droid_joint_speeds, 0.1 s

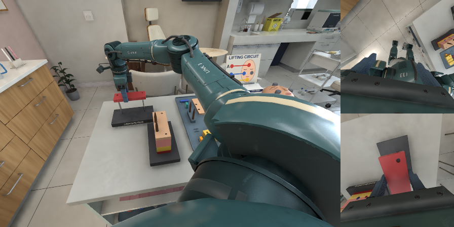R joints 102 39 -113 52 -73 83 -38, 596 -374 1022, 0 0 -100, 75 -66 0, 55. L joints 151 34 -90 95 -32 115 -105, 257 131 1387, 0 0 -100, 0 -100 0, 110. Torso joints 441. Base. Head -52 40. Camera 82 -67 1379, 47 -60 -64, -79 -62 0

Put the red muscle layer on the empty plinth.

[-0.03, 0.02, 0.00, 0.04, -0.01, -0.04, 0.02, 0.62, 0.00, -0.01, 0.00, 0.00, 0.00, 0.00, 0.00, 0.00, 0.000, 0.000, 0.000, 0.00, 0.00, 0.00]
